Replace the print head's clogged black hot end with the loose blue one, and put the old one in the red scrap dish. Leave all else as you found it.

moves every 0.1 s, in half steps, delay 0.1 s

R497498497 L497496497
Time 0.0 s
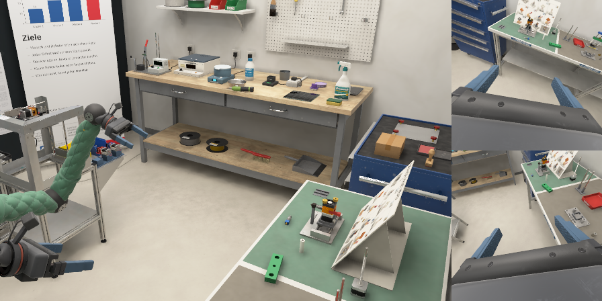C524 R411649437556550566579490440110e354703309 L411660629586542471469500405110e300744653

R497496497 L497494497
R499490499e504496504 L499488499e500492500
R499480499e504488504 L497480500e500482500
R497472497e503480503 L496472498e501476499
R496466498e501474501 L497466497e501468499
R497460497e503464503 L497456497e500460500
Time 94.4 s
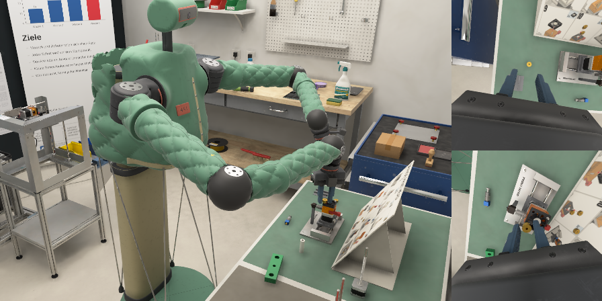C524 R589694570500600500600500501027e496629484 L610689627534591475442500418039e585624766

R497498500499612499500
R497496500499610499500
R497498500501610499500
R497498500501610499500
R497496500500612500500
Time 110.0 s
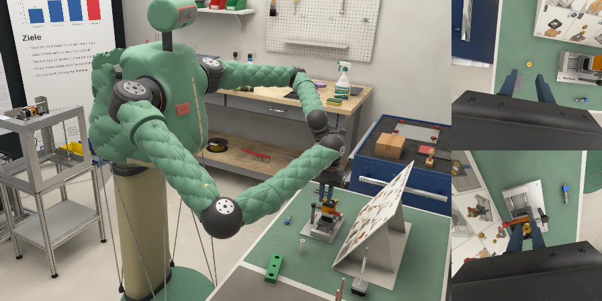C524 R589694570500600500416500554017e492657490 L610689627534591475442500418039e585624766

R497496500500498500495
hold
R497496500500500500504
hold
hold
R497498500499454499500
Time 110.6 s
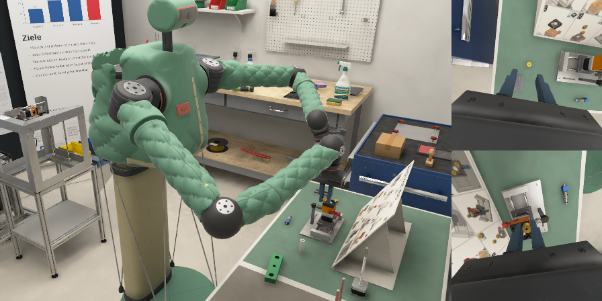C524 R589694570500600500416500553016e492657490 L610689627534591475442500418039e585624766

R497496500499410499500
R497496500500390500500
R497496500500390500500
R497496500500388500500
R497496500500388500500
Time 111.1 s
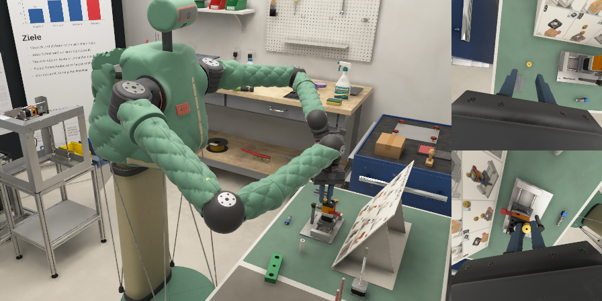C524 R589694570500600500402500483016e493650488 L610689627534591475442500418039e585624766

R497496500500390500500
R497496500500388500500
R496496498500388500500e511468498
R496496498500388500500
R496496498500388500500
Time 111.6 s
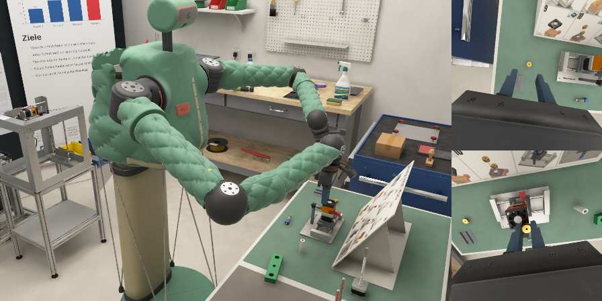C524 R589693570500600500466500406016e494641486 L610689627534591475442500418039e585624766

R497496500500390500500
R497496500500390500500
R497496500500388500500
R497496500500388500500
R497496500500388500500
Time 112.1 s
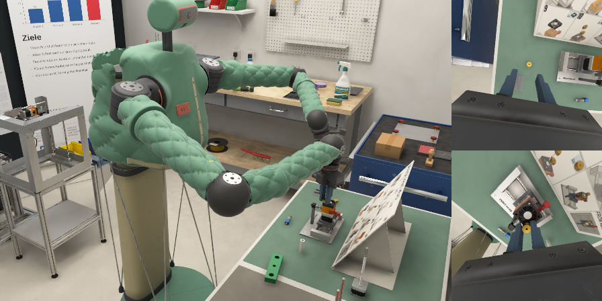C524 R589693570500600500564500423016e496634484 L610689627535591475442500418039e585624766

R497496500500388500500
R497496500500388500500
R499496499500390500500
R497496500500388500500
R497496500500390500500
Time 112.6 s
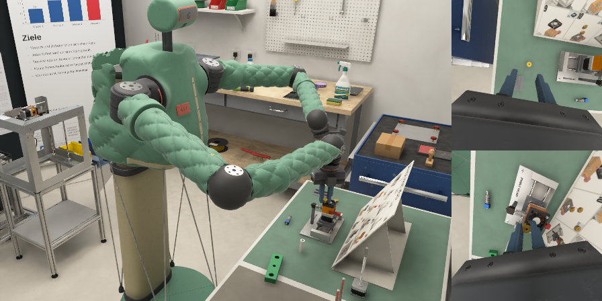C524 R589693570500600500599500516016e497628484 L610689627534591475442500418039e585624766

R497496500500386500500
R497496500500388500500
R497496500500388500500
R497498500500390500500
R497498500500388500500
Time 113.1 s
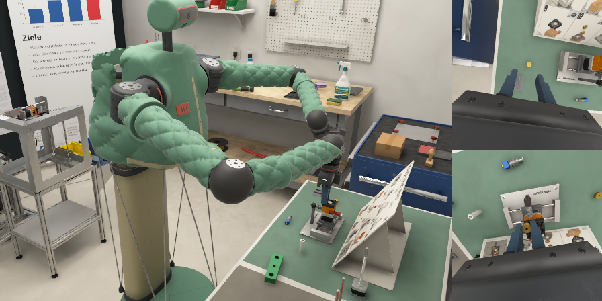C524 R589693570500600500536500593016e497624484 L610689627534591475442500418039e585624766

R497498500500388500500
R497498500500398500510
R497498500500436500500e508492506
R497498500500476500500
hold
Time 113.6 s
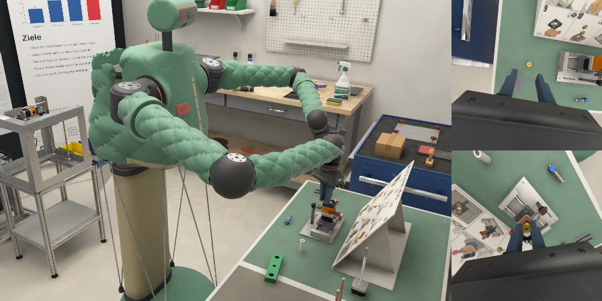C524 R589693570500600500450500586026e498620484 L610689627534591475442500418039e585624766

R496496498500508500500
R496496498500546500500
R497496500500586500500
R497496500500606500500
R499498499499610499500
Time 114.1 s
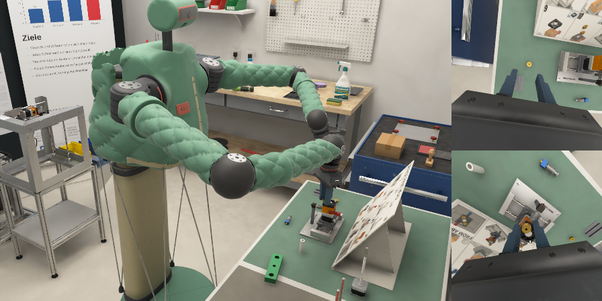C524 R589693570500600500479500598026e498621484 L610689627534591475442500418039e585624766

R497498500499614499500
R497498500501612499500
R496496498501612499500
R496498498500610500500
R497498500500610500500e508516509
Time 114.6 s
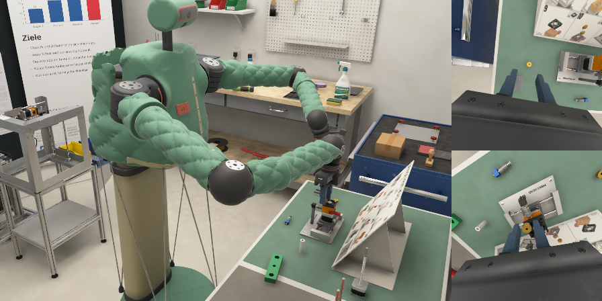C524 R589693570500600500574500567026e497626484 L610689627534591475442500418039e585624766

R497498500500612500500
R497496500499612499500
R497496500500614500500
R497496500501614499500
R497498500500612500500
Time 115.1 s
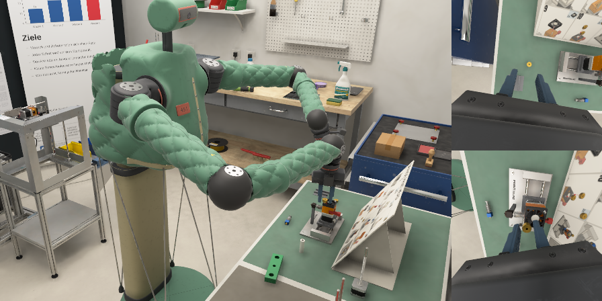C524 R589693570500600500596500471026e496630484 L610689627534591475442500418039e585624766

R497498500499612499500
R497498500499612499500
R497498500500612500500
R497496500500610500500
R497498500500612500500
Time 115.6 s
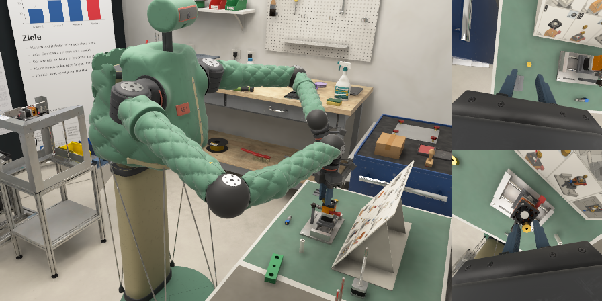C524 R589693570500600500523500403026e495636485 L610689627534591475442500418039e585624766

R497498500500610500500
R497498500499610499500
R497498500499610499500
R497496500500612500500
R497496500501612499500
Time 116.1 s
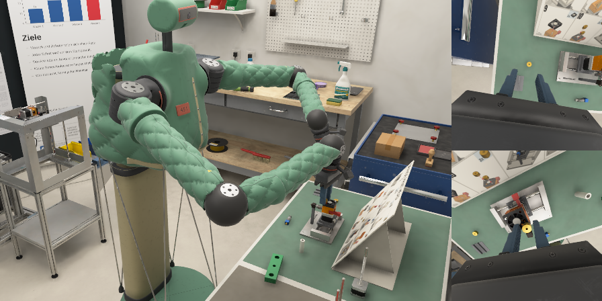C524 R589693570500600499428500431026e494644486 L610689627534591475442500418039e585624766

R496498498500612500500
R496498498500610500495
R497498500500612500500e502532517
R497498500500604500500
R497496500500564500495
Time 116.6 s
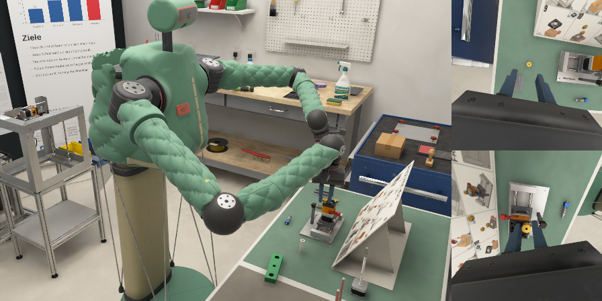C524 R589693570500600500404500528021e492653489 L610689627534591475442500418039e585624766

R497498500
R497498500500502500495
hold
R497498500500500500495
R497498500500500500504
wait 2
R497498500500454500500
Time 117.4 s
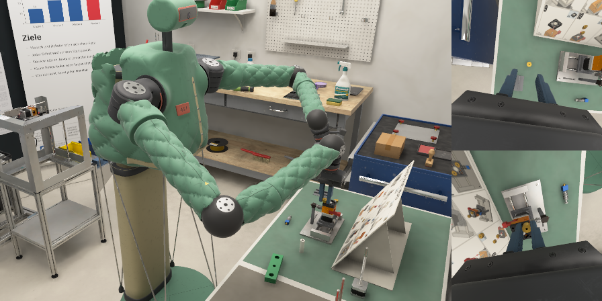C524 R589693570500600500416500554016e492655490 L610689627534591475442500418039e585624766

R497498500500408500500
R497498500500390500500
R497498500500388500500
R497498500500388500500
R497498500500388500500
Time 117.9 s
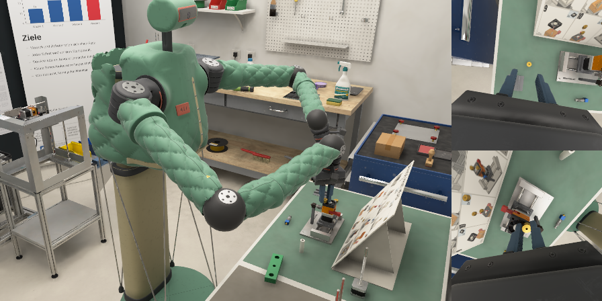C524 R589693570500600500404500472016e493649488 L610689627535591475442500418039e585624766

R497498500500388500500
R497498500500386500500
R497498500501386499500
R497498500501388499500
R497498500500388500500
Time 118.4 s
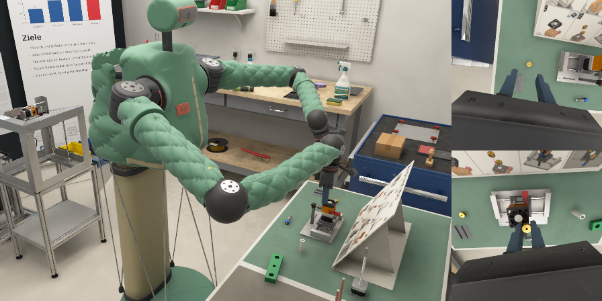C524 R589693570500600500476500403016e495641486 L610689627534591475442500418039e585624766

R497498500500390500500
R497498500500390500500
R497498500500388500500
R497498500500388500500
R497498500500386500500
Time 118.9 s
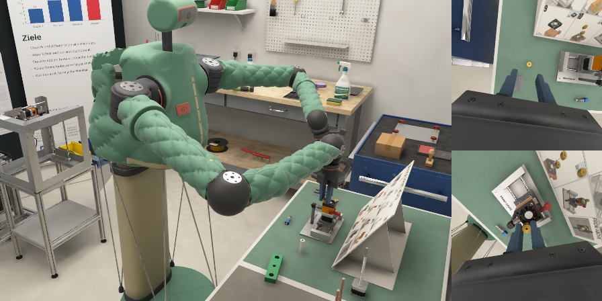C524 R589693570500600500571500429016e496634484 L610689627535591475442500418039e585624766

R497498500500386500500
R497498500500390500500
R496498498500388500500e512476505
R496498498500390500500
R497498500500386500500
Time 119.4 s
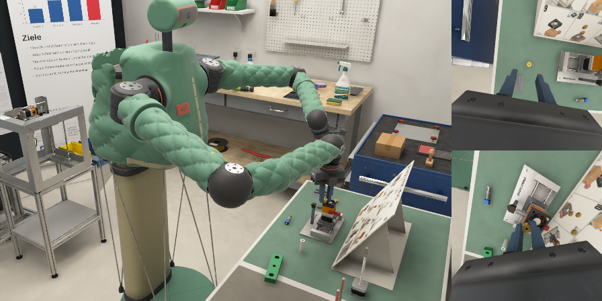C524 R589693570500600500597500526016e497627484 L610689627534591475442500418039e585624766

R497498500500388500500
R497498500500390500500
R496498498500390500500
R497498500500386500500
R497498500500390500500
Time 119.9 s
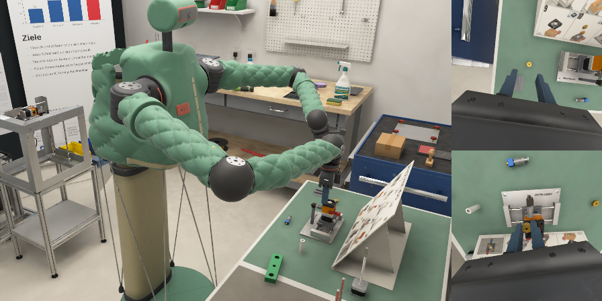C524 R589693570500600500526500597016e497622483 L610689627534591475442500418039e585624766

R497498500500390500500
R499496499500394500500
R499490499500436500500
R497484500500478500500
R497486500
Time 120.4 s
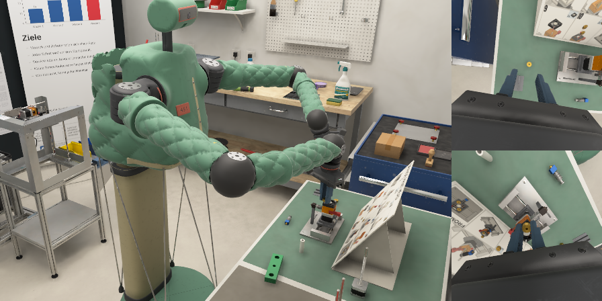C524 R589692570500600500448500585016e498619483 L610689627534591475442500418039e585624766

R496492498
hold
hold
R496486501500522500500
R490476501499548499500
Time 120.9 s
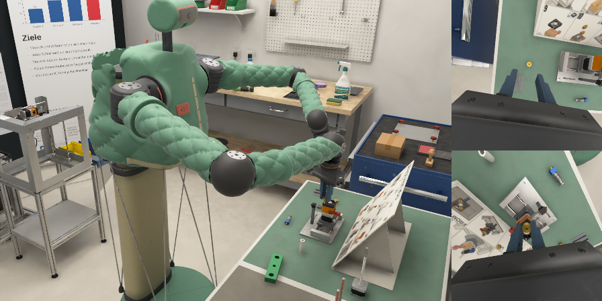C524 R589691570500600500450500586016e498618483 L610689627535591475442500418039e585624766

R470480500499574499500
R449490500500592500500
R439498495501602501500
R440502490501602499500e469518480
R443506481500604500500e465514475
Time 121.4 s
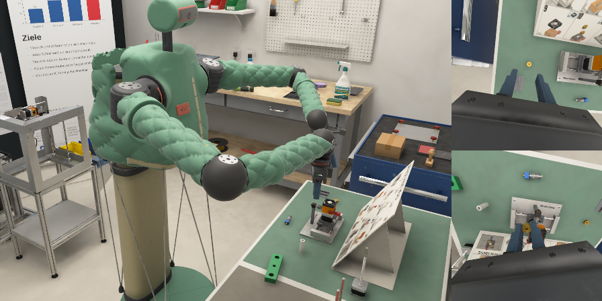C524 R579688569500600500525500597016e493619479 L610689627535591475442500419039e585624766

R446506473500604500500
R445510466501608501500
R447508464501606499500 L499494499
R445514463500610500500
R450514465500610500500
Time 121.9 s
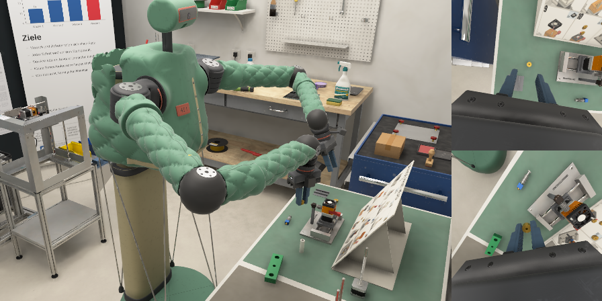C524 R565691561501600500594500533016e479624471 L610689627534591475442500418039e585625766

R454520469500608500500
R458526471500604500500 L497498497500500500504
R462532475500606500500e461534489 L493498480e517504471
R465538475500610500500e462536491 L486496454500498500508e530510446
R470544479500606500500e468542497 L477496424e544520417
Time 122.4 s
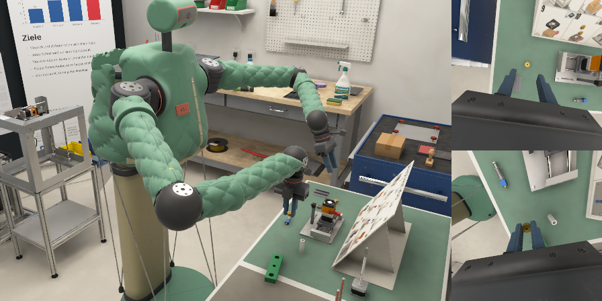C524 R553698554500600500578500438016e465632465 L610689624534591475442500418047e586625764

R474550480500606500500e469550501 L470498403501496499505e555528394
R478554485499608499500e473552503 L469496393501496499500
R480556486499606499500 L469496393500496500504
R481552490499598499500 L468494395500496500500
R481548490500592500500 L465494392500496500504
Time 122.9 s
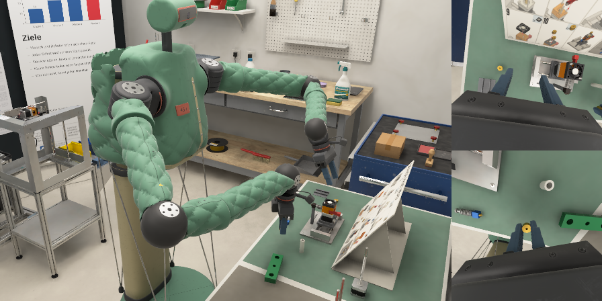C524 R548713549500600500490500400016e456644465 L603689598535591477445500416056e598630739

R486536494501566499500 L466494396499496499500e527522374
R492526497500540497500 L470496401499496499500e522512384
R496522498499518499500 L476496422
R497520500 L483496445500498500500
R497512503 L491498475
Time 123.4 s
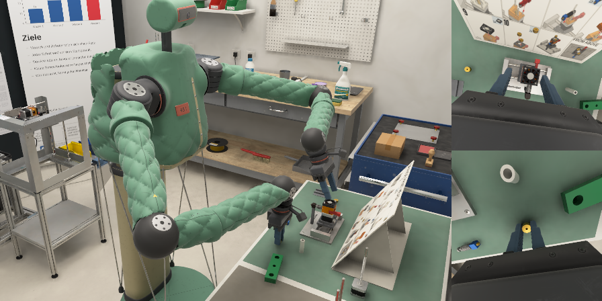C524 R546723547501600500449500414016e450654466 L596689573536591478448500415060e605635709

R497502503500500500523 L495496491500498500503
hold
hold
hold
hold
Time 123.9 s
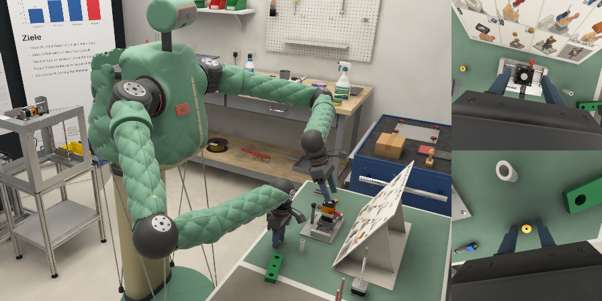C524 R545724548500600500449500414039e450655466 L595688570536591479449501414063e605636704

hold
hold
hold
R503496503 L498498504
L500498506
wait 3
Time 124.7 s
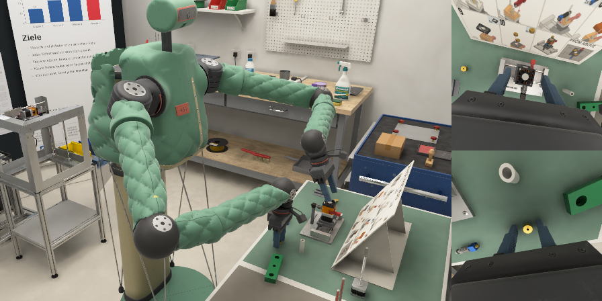C524 R546724548500600500449500414039e450654467 L595689571536591479449500414063e605636705

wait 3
R499474501 L499516501
R496448498499500499500e506476492 L499532501497500500500
R496434490495498488500e495464486 L497534503
R495428483488496478500 L497526503500498500500
R491422478485494471500 L496522501
